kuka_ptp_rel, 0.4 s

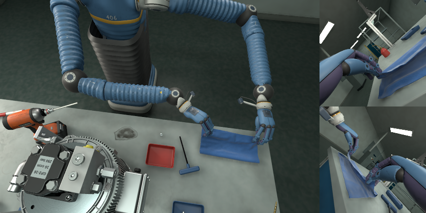R joints 82 -14 -93 79 -7 -42 83, 647 582 54, 43 55 -72, 45 57 69, 0, tips 14 37 144, 20 47 143, 6 47 144, -10 42 137. L joints 143 107 -140 97 126 -5 -49, 661 810 53, 67 0 -74, -74 0 -67, 0, tips 13 -40 143, 27 -41 142, 5 -49 144, -11 -42 137. Torso joints 203. Camera 955 380 837, -46 -5 -88, -13 99 1

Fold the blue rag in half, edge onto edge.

R: PTP_REL {A1 -3.66, A2 -0.55, A3 0.74, A4 0.41, A5 -3.72, A6 -2.17, A7 -0.72}
L: PTP_REL {A1 6.19, A2 4.83, A3 -3.20, A4 -0.46, A5 -0.55, A6 -2.98, A7 -4.10}
